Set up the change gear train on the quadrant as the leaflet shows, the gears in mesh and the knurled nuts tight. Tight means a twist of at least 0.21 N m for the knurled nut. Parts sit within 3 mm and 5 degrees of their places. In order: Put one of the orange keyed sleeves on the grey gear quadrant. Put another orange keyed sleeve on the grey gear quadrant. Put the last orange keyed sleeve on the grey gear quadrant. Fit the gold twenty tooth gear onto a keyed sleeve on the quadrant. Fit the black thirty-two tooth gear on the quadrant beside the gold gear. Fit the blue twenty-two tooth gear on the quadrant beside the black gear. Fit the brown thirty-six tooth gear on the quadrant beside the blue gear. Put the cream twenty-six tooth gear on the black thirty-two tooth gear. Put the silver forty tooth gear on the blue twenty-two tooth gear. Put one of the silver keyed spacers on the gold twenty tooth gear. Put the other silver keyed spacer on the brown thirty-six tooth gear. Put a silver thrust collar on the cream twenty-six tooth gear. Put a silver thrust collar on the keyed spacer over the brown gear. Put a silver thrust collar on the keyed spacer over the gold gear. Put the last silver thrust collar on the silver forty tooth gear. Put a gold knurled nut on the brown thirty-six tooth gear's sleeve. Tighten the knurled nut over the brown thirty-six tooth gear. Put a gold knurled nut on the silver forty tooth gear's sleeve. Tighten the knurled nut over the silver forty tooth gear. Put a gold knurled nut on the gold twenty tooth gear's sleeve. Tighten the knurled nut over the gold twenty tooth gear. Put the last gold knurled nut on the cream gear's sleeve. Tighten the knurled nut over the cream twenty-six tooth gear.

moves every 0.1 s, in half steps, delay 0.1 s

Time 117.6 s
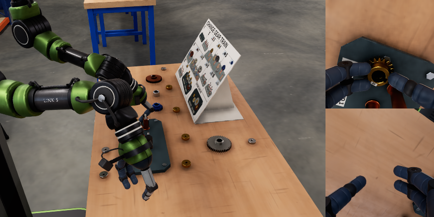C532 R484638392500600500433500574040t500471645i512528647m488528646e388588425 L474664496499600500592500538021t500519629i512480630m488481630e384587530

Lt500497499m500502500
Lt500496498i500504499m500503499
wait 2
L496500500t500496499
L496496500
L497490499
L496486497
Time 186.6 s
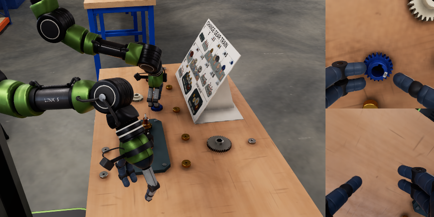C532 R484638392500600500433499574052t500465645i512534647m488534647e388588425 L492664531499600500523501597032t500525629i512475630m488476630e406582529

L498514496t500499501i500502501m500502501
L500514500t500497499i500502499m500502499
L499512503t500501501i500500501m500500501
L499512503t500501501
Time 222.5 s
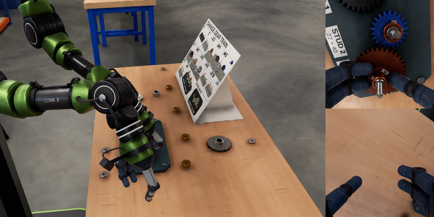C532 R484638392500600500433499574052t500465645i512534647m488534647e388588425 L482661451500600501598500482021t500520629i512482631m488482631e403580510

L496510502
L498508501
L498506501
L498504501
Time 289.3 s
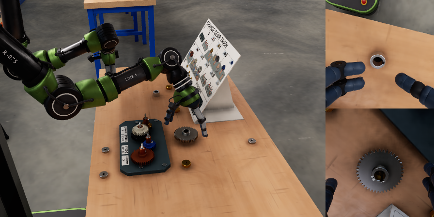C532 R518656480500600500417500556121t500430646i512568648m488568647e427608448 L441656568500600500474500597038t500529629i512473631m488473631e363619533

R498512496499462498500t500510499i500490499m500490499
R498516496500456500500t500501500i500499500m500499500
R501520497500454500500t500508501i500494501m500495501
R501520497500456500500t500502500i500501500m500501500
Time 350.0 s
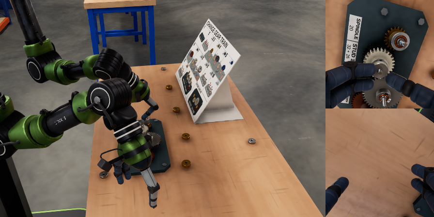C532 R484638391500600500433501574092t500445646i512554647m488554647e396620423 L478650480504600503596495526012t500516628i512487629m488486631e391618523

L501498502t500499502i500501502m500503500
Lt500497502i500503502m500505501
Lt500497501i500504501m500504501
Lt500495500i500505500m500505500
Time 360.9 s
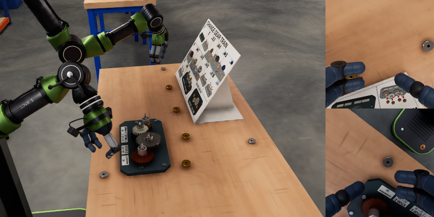C532 R455645432501600499425501567038t500472630i512527630m488527630e364617418 L495646595500600500535500594038t500528629i512473631m488473631e410612549

R487544514 L515512619502472499500
R491546509 L513526611502474499500
R495542503 L510544587502480499500
R496536500 L507556560500486500500
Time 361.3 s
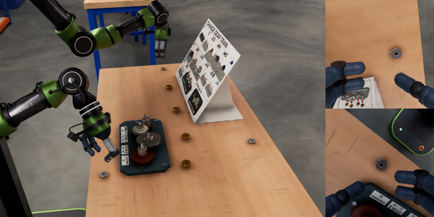C532 R453652435500600499424500566038t500472630i512527630m488527630e362616416 L498648614500600499520501598038t500528629i512473631m488473631e418606558

R497530499 L503556532
R499524498 L501550515
R500516500 L500536504502498499500
R499512498 L498524501
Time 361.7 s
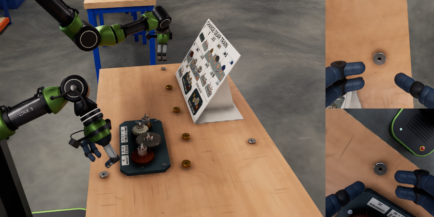C532 R453657435500600499424500565038t500472630i512527630m488527630e360616415 L499657622499600499514501599038t500528629i512473631m488473631e421603562

L498512501
hold
hold
L499498498
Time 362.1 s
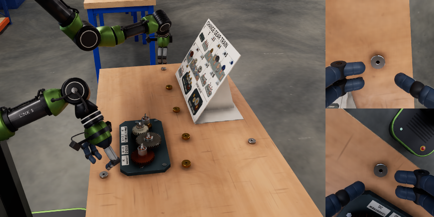C532 R453659435500600499424500566038t500472630i512527630m488527630e360616415 L499660623499600499513501599038t500528629i512473631m488473631e421603562

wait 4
R499500498 L498498496
L499498494
hold
L498498496
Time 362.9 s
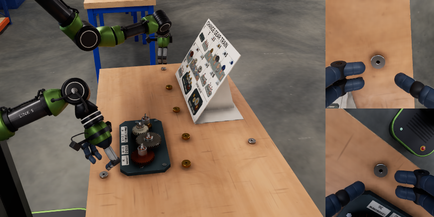C532 R453659435500600499424500566038t500472630i512527630m488527630e360616415 L499660622499600500513500599038t500528629i512473631m488473631e421603562

hold
hold
R496508497
R496518497
R495530496
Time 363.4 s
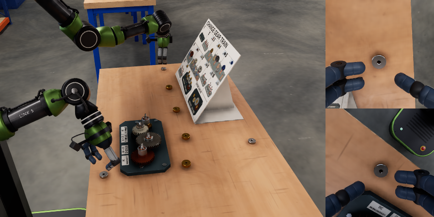C532 R453660435500600499424500565038t500472630i512527630m488527630e360616415 L499660622499600500513500599038t500528629i512473631m488473631e421604562

R496536497
R496538497
R496536497
R496530497
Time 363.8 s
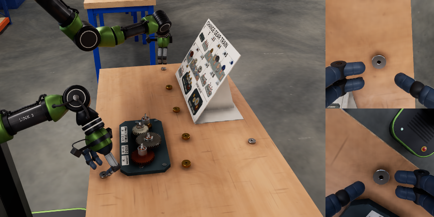C532 R453665435500600499424500566038t500472630i512527630m488527630e359616415 L499660622499600500513500599038t500528629i512473631m488473631e421604562

R497524499
R498518501
R498514501
R498510501
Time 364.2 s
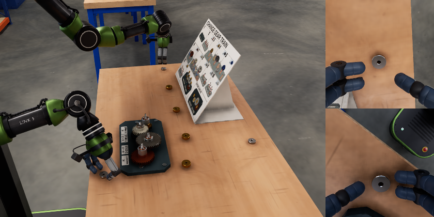C532 R453669435500600499424500566038t500472630i512527630m488527630e359615415 L499660622499600500513500599038t500528629i512473631m488473631e421604562

R497508499
hold
hold
hold
R497504499
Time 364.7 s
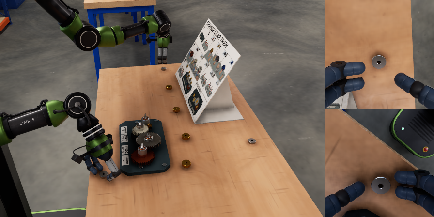C532 R453670435500600499424501565038t500472629i512527630m488527630e359615414 L499660622499600500513500599038t500528629i512473631m488473631e421603562

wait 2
Rt500505500i500495500m500495500
R497504499
hold
Rt500504500i500495500m500495500
Rt500504500i500495500m500495500
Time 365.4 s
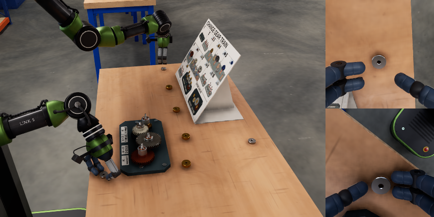C532 R453670435500600499424501565029t500476629i512523630m488523630e359615414 L499660622499600500513500599038t500528629i512473631m488473631e421603562

Rt500504500m500495500
Rt500504501i500495500m500495500
Rt500504501i500495500m500495500
Rt500499501m500500501
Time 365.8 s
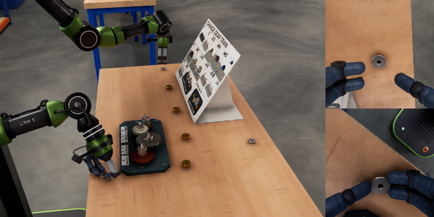C532 R453670435500600499424501565020t500481629i512517630m488518631e359615414 L499660622499600500513500599038t500528629i512473631m488473631e421604562

Rt500501500i500500499m500499500
Rt500502499i500499499m500498499
Rt500504498i500498499m500497498
hold
Rm500497498
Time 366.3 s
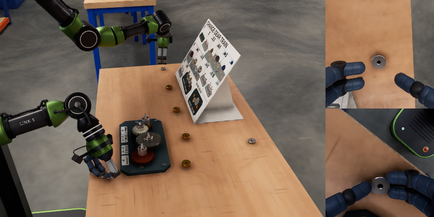C532 R453670435500600499424501565018t500481628i512516630m488517631e359615414 L499660622499600500513500599038t500528629i512473631m488473631e421604562

Rt500503499
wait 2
R496500497
R496496497
R496488497
R499482498
R499476498
R499476498
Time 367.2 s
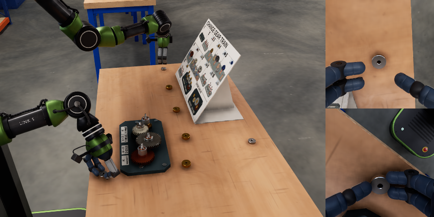C532 R452669435500600499424500566018t500481628i512516630m488517630e359615414 L499660622499600500513500599038t500528629i512473631m488473631e421604562

hold
hold
hold
hold
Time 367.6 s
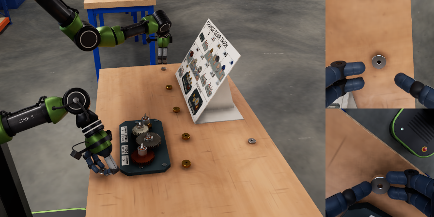C532 R453666435500600499424500565018t500481628i512516630m488517630e359615415 L499660622499600500513500599038t500528629i512473631m488473631e421604562

R497492499
R497484499
R499470498
R500462500
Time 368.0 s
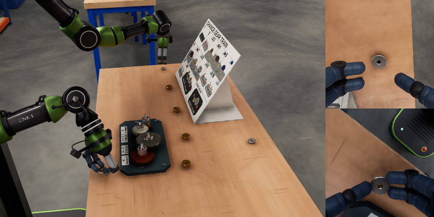C532 R452665435500600499424500566018t500481628i512516630m488517630e359615415 L499660622499600500513500599038t500528629i512473631m488473631e421604562

R503454501
R505452502500498500500
R510452502500496500500
R513454502500494500500
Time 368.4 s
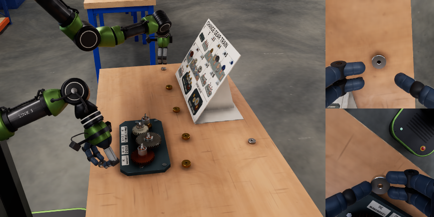C532 R453658435500600499424500565018t500481628i512516630m488517630e360616415 L499660622499600500513500599038t500528629i512473631m488473631e421604562

R514456504
R514458509500494500500
R517460511500494500500
R521464514500492500500
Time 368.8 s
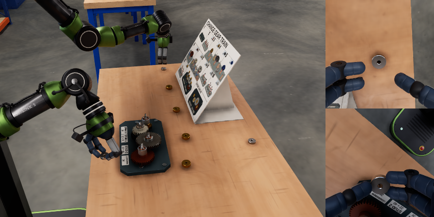C532 R456651436500600499422500563018t500481628i512516630m488517630e363617416 L499660622499600500513500599038t500528629i512473631m488473631e421604562

R526468515500490500500
R532472517500488500500
R535478520499488498500i500497498
R538484521499486498500
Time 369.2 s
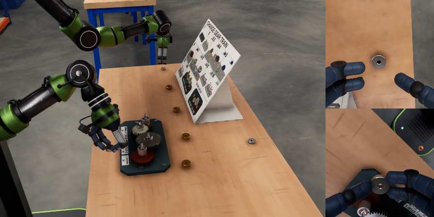C532 R460646439500600499419500558018t500481628i512516630m488517630e369618418 L499660622499600500513500599038t500528629i512473631m488473631e421604562

R539492522500486500500
R543496520500486500500
R543498520500486500500
R541498521499486498500
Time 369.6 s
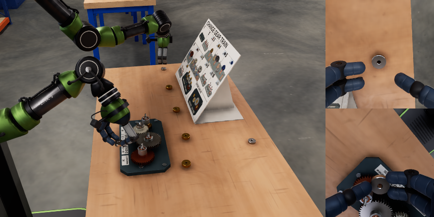C532 R467645443500600499415501552018t500481628i512516630m488517630e376619421 L499660622499600500513500599038t500528629i512473631m488473631e421604562

R539498522499486498500
R536500522499486498500
R538500521500486500500
R538500521500486500500
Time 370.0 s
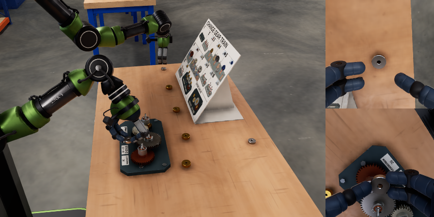C532 R473645446501600498411501545018t500481628i512516630m488517630e382620424 L499660622499600500513500599038t500528629i512473631m488473631e421604562

R540500520500486500500
R538502516500486500500
R530510514500488500500
R520516508
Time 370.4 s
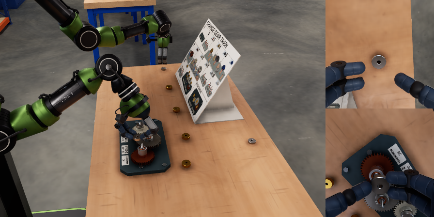C532 R480645449500600498408501538018t500481628i512516630m488517630e387620426 L499660622499600500513500599038t500528629i512473631m488473631e421604562

R509520504499496498500
R503518501
R500514500
R498508501
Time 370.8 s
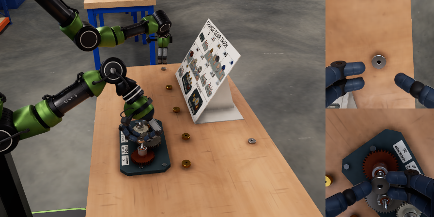C532 R482648450501600497407501536018t500481628i512516630m488517630e389620427 L499660622499600500513500599038t500528629i512473631m488473631e421604562

hold
hold
hold
R499502498499500498500
R499502498498500496500
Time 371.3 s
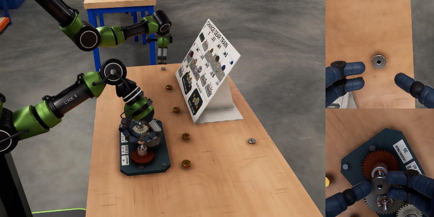C532 R482649451501600497407502536018t500481628i512516630m488517630e388620426 L499660622499600500513501599038t500528629i512473631m488473631e421604562

R498504496
R498506496
R498506496501500497500
R499506498
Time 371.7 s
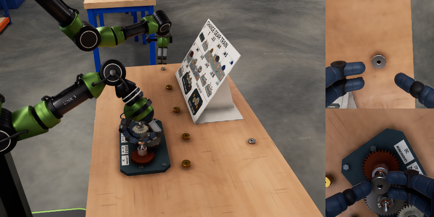C532 R482650451502600496407503536018t500481628i512516630m488517630e388620426 L499660622499600500513500599038t500528629i512473631m488473631e421604562

R499506498
hold
R499504498
R499504498
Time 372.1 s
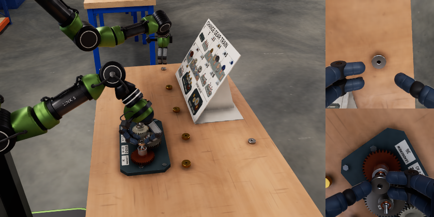C532 R482651450503600497407504536018t500481628i512516630m488517630e387620426 L499660622499600500513500599038t500528629i512473631m488473631e421604562

hold
hold
hold
R496500497
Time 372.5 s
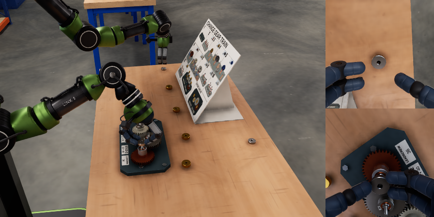C532 R482652451503600497407504536018t500481628i512516630m488517630e387620426 L499660622499600500513501599038t500528629i512473631m488473631e421604562

hold
R495502498
R496504497
R496506497
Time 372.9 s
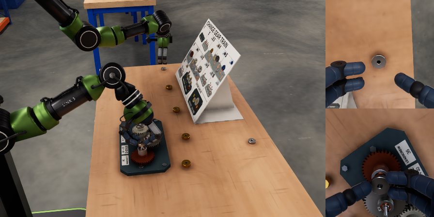C532 R482652451503600497407504536018t500481628i512516630m488517630e387620426 L499660622499600500513500599038t500528629i512473631m488473631e421604562

hold
R497504499
hold
hold
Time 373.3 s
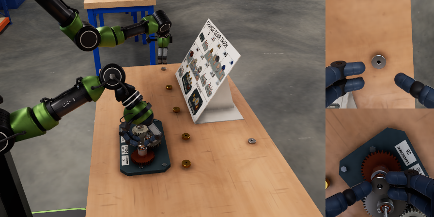C532 R482653451503600497407504536018t500481628i512516630m488517630e386620426 L499660622499600500513501599038t500528629i512473631m488473631e421604562

hold
L496506497
R497500499 L494514497
R497502499 L491526496
R496504497 L492532498
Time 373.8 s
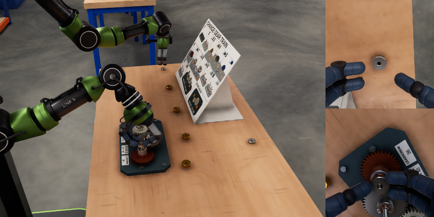C532 R482653451503600497407504536018t500481628i512516630m488517630e386620426 L499662622499600500513501599038t500528629i512473631m488473631e421604562

R496506497 L495534498
R496506497 L495532498
R496508497 L497526499
L497520499
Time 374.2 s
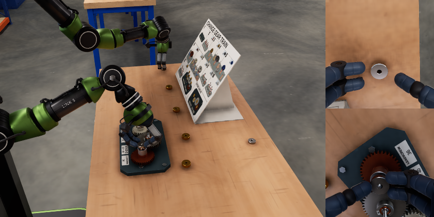C532 R481654451503600497407504536018t500481628i512516630m488517630e386620425 L498667622499600499513501599038t500528629i512473631m488473631e420604561

R496506497 L499514498
L499510498
hold
L499502498
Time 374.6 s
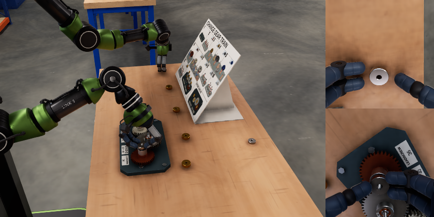C532 R481655451503600497407504536018t500481628i512516630m488517630e386620425 L498670622499600500513501599038t500528629i512473631m488473631e421604562

hold
hold
hold
Rt500502500i500499500m500499500 L496502497
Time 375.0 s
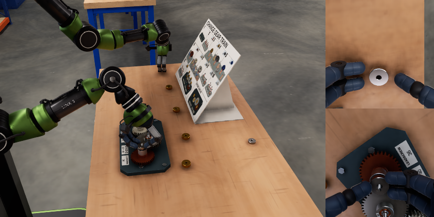C532 R481655451503600497407504536018t500481628i512515629m488517630e386620425 L498670622500600500513500599038t500528629i512473631m488473631e421604562

Rt500500499i500501500m500499500 Lt500501501
Rt500498500i500503500m500502500
Rt500496500i500504500m500504500
Rt500495500i500505500m500505500
